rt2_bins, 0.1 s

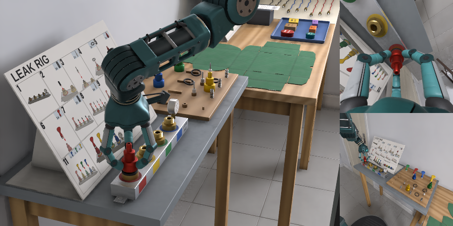R 457 269 59, -1 -1 -100, -21 98 0, 30, tips 0 -22 152, 20 12 153, -21 12 152. Base. Camera 262 1167 605, 11 -90 -43, -99 -12 0

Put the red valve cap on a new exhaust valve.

0 128 128 128 128 127 137 200 128 127 128 128 128 128 128 128 128 128 128 128
